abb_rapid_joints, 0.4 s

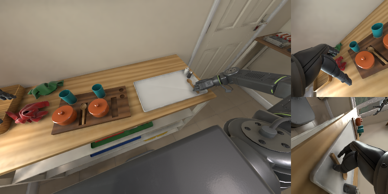R joints 66 91 -98 80 152 -55 -144, 402 -506 879, 47 0 -88, 1 100 0, 15, tips 12 20 104, 13 59 105, 5 36 63, -8 34 55, -18 33 49. L joints 1 83 21 126 76 -81 33, 432 369 1111, 0 0 -100, -100 0 0, 81, tips 13 10 103, 18 -89 104, 3 -90 105, -11 -90 102, -24 -88 86. Torso joints 744. Base. Head -20 55. Camera 120 -25 1403, 54 -20 -82, -34 -94 0
T_ROB_R: MoveAbsJ [65.7,91.0,-98.0,79.8,151.8,-55.1,-143.9], vmax, fine, tool0;
T_ROB_R: g_MoveTo 14.8;
T_ROB_R: Set_thumb [12.5,20.1,104.4];
T_ROB_R: Set_index [12.9,58.5,105.3];
T_ROB_R: Set_middle [5.4,36.4,62.5];
T_ROB_R: Set_ring [-8.3,33.6,55.3];
T_ROB_R: Set_little [-18.0,33.3,49.5];
T_ROB_L: MoveAbsJ [1.1,82.8,20.6,125.6,76.2,-81.0,33.3], vmax, fine, tool0;
T_ROB_L: g_MoveTo 80.6;
T_ROB_L: Set_thumb [12.6,10.4,103.3];
T_ROB_L: Set_index [17.7,-89.1,104.2];
T_ROB_L: Set_middle [3.3,-89.5,105.2];
T_ROB_L: Set_ring [-10.6,-90.1,102.1];
T_ROB_L: Set_little [-23.6,-87.9,85.7];
Set_torso [743.7];
Set_base [0.0,0.0,0.0];
Set_head [-20.1,55.1];

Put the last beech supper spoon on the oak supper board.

T_ROB_R: g_MoveTo 6.8;
T_ROB_R: Set_thumb [12.5,25.1,104.4];
T_ROB_R: Set_index [12.9,53.5,105.3];
T_ROB_R: Set_ring [-8.4,33.5,55.3];
T_ROB_R: Set_little [-18.0,33.4,49.0];
Set_base [-0.1,0.2,0.0];
Set_head [-19.9,55.1];
